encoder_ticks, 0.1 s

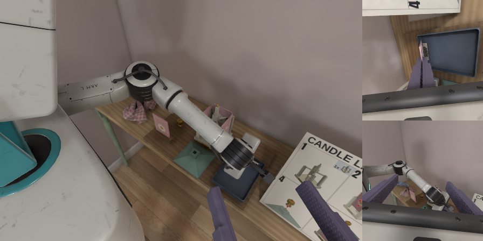R joints 0 38 67 141 -51 85 2, 278 -243 1265, 55 83 -7, 80 -55 -23, 128. L joints 91 -16 -111 68 -118 75 12, 546 -124 918, 58 8 -81, -80 -10 -59, 2. Torso joints 402. Base. Camera 140 -243 1519, 44 51 -74, 73 -68 -4
2043,2482,2814,3658,1465,3010,2075,128,3082,1861,786,2825,701,2899,2182,2,402,0,0,2048

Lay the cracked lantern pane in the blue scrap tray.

2043,2482,2815,3657,1465,3011,2075,128,3078,1861,783,2829,698,2899,2189,22,402,0,0,2048
